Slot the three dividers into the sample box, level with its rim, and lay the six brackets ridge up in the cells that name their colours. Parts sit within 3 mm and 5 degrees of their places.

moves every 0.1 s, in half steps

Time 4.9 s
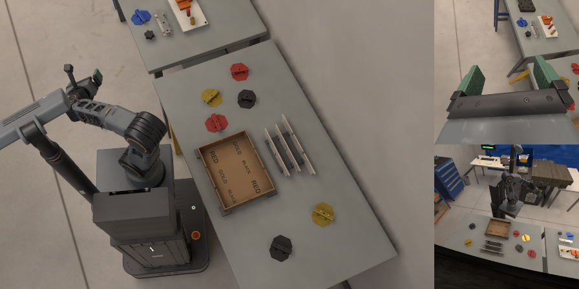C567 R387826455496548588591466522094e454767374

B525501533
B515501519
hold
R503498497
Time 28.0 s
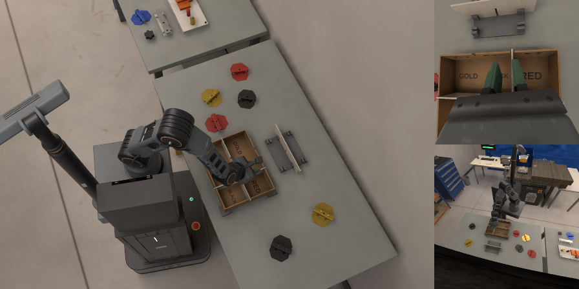C567 R547884389563567539552501415023e475776380

R552490562500438500500
R554496570500428500500
R554500570500424500500
R556500569500422500500
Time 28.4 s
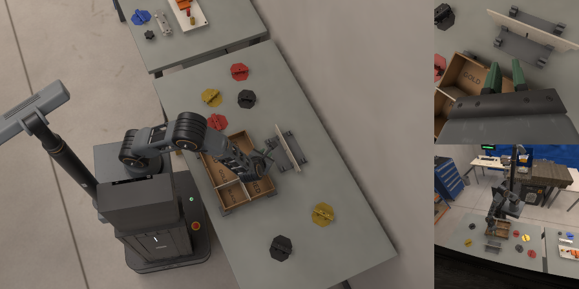C567 R558883401540567562584500446023e485783381

R554500570502424499500
R553500568502424499500
R552502562500428500500
R551502560500430500500
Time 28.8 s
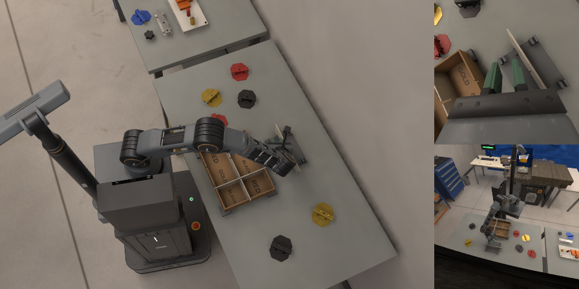C567 R570883417497567574600501504023e500799385

R547500553499438498500
R540498544499448498500
R527498528502466499500
R515500514502482499500
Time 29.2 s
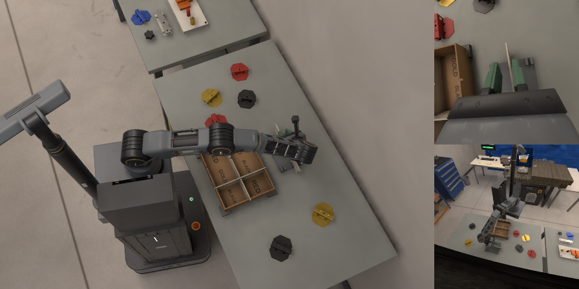C567 R577883424473567569594501535022e510821391

R506498507
hold
hold
R502500499500500500500
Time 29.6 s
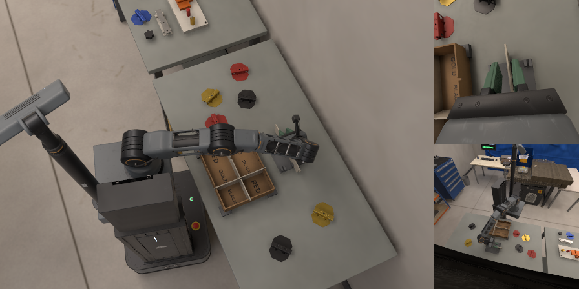C567 R577883425472567569593500538022e511823391

hold
R500500500
hold
R498506501
R498518501502500499500
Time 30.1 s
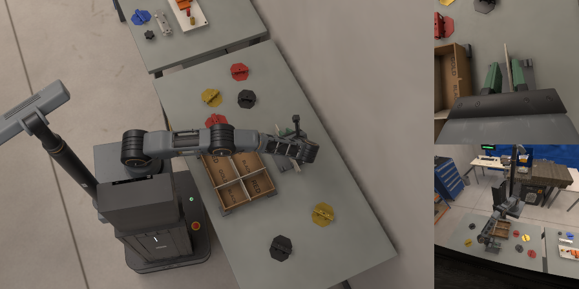C567 R577884425472567569593500538022e511824391

R499530502
R499536502
R499534502
R498532501500500500492
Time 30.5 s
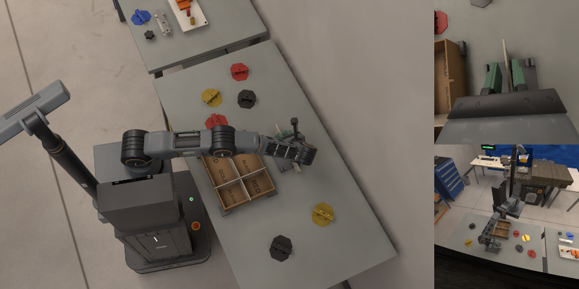C567 R577890425472566569593500538022e512827392

R500522500
R500514500
hold
hold
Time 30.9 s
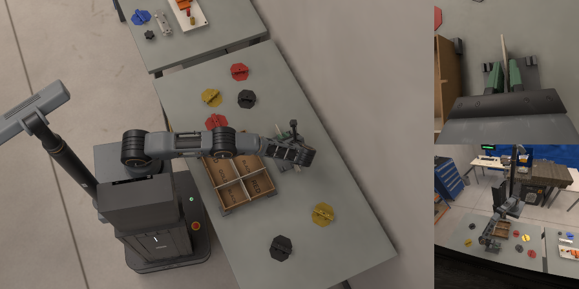C567 R577894425472566569593500538015e512829392

R500500500500500500486
hold
hold
hold
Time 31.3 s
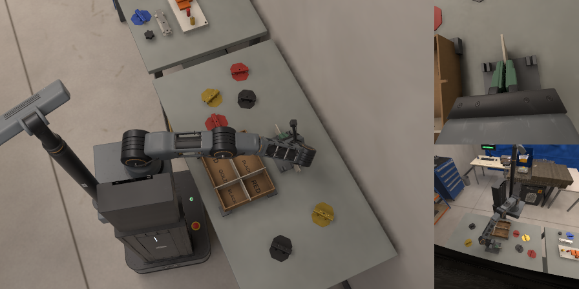C567 R577894425472566569593500538004e512830392

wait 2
R500492500
R500482500
R498460499500502500500
R493442498500506500500
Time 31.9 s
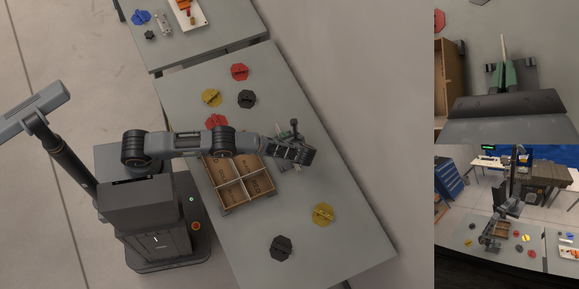C567 R577890425472566570593500537004e512826391

R484432494500518500500
R474438491498526501500
R465458487498536501500
R460480485498542501500
